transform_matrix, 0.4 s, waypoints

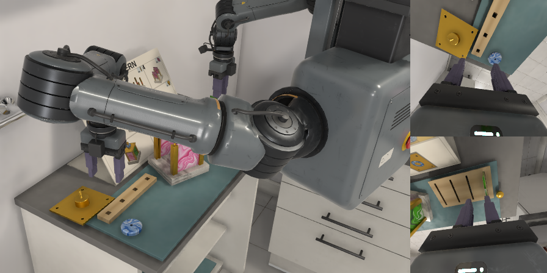R 596 -265 145, 0 1 -100, 24 -97 -1, 28. L 453 296 155, 0 0 -100, -86 -50 0, 60. Camera -307 769 824, 58 -62 -53, -71 -70 6
right matrix: 0.972 0.236 -0.004 0.596 0.236 -0.972 0.006 -0.265 -0.002 -0.007 -1.000 0.145; gripper: 0.028
left matrix: 0.504 -0.864 0.001 0.453 -0.864 -0.504 -0.004 0.296 0.003 0.001 -1.000 0.155; gripper: 0.060

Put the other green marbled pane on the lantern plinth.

right matrix: 0.962 0.273 -0.002 0.606 0.273 -0.962 0.005 -0.287 0.000 -0.005 -1.000 0.142
left matrix: 0.504 -0.864 0.000 0.453 -0.864 -0.504 -0.003 0.296 0.003 0.001 -1.000 0.155
